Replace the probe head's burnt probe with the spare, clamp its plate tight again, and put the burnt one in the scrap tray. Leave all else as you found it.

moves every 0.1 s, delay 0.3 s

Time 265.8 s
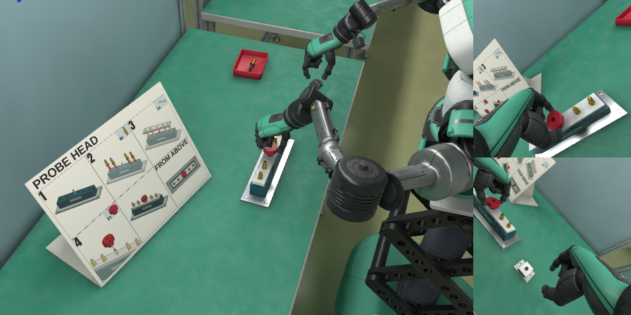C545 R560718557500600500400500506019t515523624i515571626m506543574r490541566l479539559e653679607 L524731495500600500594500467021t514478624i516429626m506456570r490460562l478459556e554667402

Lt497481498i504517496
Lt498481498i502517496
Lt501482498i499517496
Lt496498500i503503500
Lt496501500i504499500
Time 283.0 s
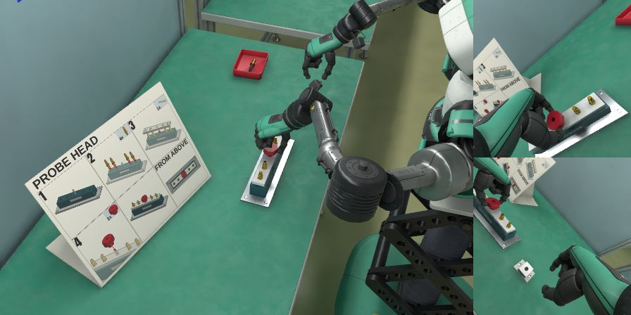C545 R560718557500600500400500506019t515523624i515571626m506543574r490541566l479539559e653679607 L523731495500600500594500467021t517479624i515429625m506456570r490460562l478459556e554667402

Lt495485497i506515496
Lt495483497i506516496
Lt496482497i505516496
Lt497481498i503517496
Lt499482499
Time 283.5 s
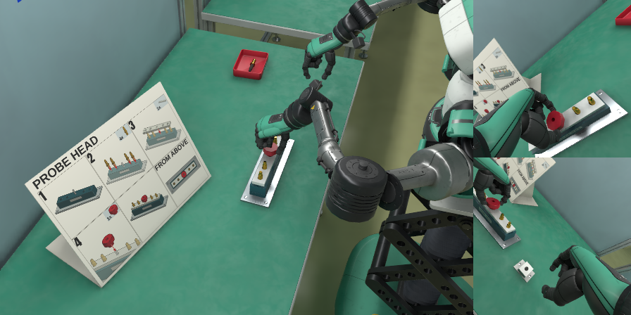C545 R560718557500600500400500506019t515523624i515571626m506543574r490541566l479539559e653679607 L523731495500600500594500467020t509478624i521431625m506456570r490460562l478459556e554667402

Lt502483499i498516497
Lt496499500i503501500
Lt496502500i505498500
Lt498503500i502496500
Lt505506500i496493500
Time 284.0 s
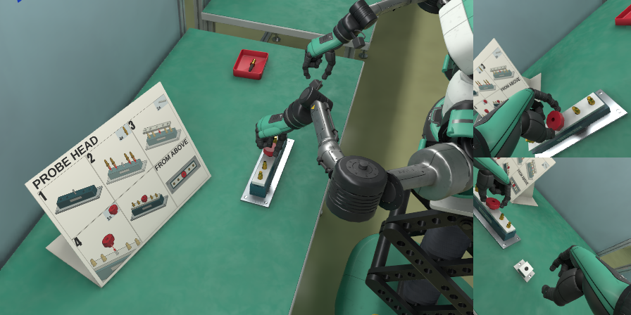C545 R560718557500600500400500506019t515523624i515571626m506543574r490541566l479539559e653679607 L524731495500600500594500467011t498472625i532436626m506456570r490460562l478459556e554667402

Lt513508500i487492500
Lt518508500i482493500
Lt516504500i485498500
Lt509497499i493504499
Lt503489498i499512498
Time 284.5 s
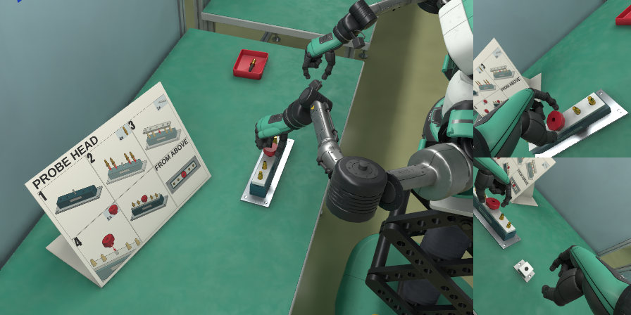C545 R560718557500600500400500506019t515523624i515571626m506543574r490541566l479539559e653679607 L523731495500600500594500467023t505479625i525427626m506456570r490460562l478459556e554667402

Lt501484497i502515497
Lt497485497i502515497
hold
Lt496485497i504515497
Lt495484498i505515497
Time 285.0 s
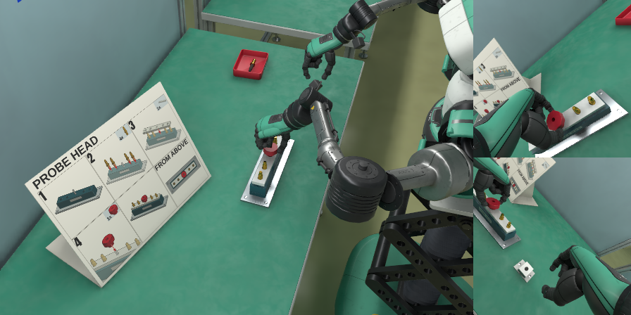C545 R560718557500600500400500506019t515523624i515571626m506543574r490541566l479539559e653679607 L523732495500600500594500467022t517479624i515429625m506456570r490460562l478459556e554667402

Lt495483497i506516496
Lt495482497i505516496
Lt497481498i504517496
Lt498481498i501517496
Lt501482498i499516496
